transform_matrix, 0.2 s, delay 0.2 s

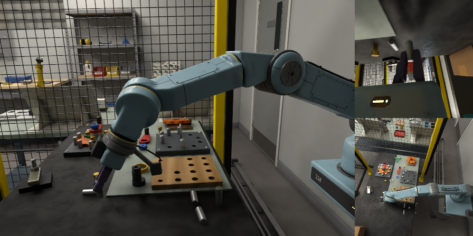R 828 206 45, 49 9 -87, -18 98 0, 13. Base. Camera 685 692 318, -5 -96 -27, -100 6 -3
matrix: -0.853 -0.180 0.490 0.828 -0.157 0.984 0.090 0.206 -0.498 0.000 -0.867 0.045; gripper: 0.013
base: 0.000 0.000 0.000

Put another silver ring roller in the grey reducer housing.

matrix: -0.856 -0.160 0.492 0.823 -0.139 0.987 0.080 0.197 -0.498 0.000 -0.867 0.091; gripper: 0.000
